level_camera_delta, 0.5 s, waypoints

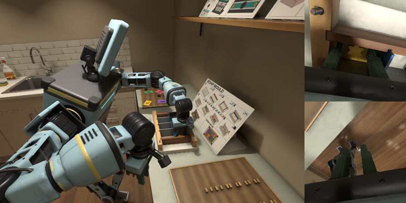R -50 474 328, 0 100 0, -38 0 -92, 22. L 144 631 688, 0 100 0, -100 0 -9, 46. Base. Camera 674, -2 49 87, 100 4 0

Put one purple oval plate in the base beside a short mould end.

R500500500 L500460502 B500500500
